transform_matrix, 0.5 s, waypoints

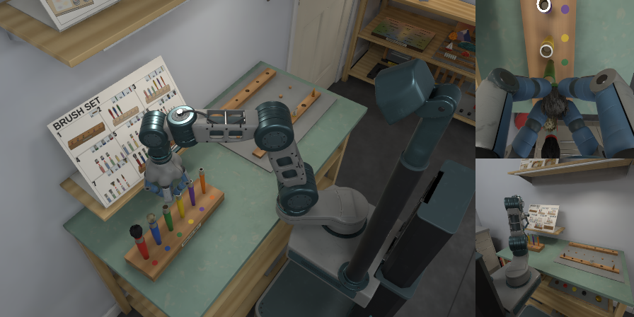R 487 333 241, 0 -1 -100, -73 69 -1, 20, tips 0 -18 155, 19 0 156, 0 20 156, -20 0 156. Base. Camera -86 751 1184, 39 -52 -76, -80 -60 0
matrix: -0.688 -0.726 0.002 0.487 -0.726 0.688 -0.006 0.333 0.003 -0.006 -1.000 0.241; gripper: 0.020; thumb: 0.000 -0.018 0.155; index: 0.019 0.000 0.156; middle: 0.000 0.020 0.156; ring: -0.020 0.000 0.156
base: 0.000 0.000 0.000

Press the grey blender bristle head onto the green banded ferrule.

matrix: -0.677 -0.736 0.007 0.496 -0.736 0.677 0.000 0.351 -0.004 -0.005 -1.000 0.218; gripper: 0.005; thumb: 0.000 -0.001 0.146; index: -0.011 0.001 0.137; middle: -0.002 -0.013 0.133; ring: 0.013 0.001 0.134
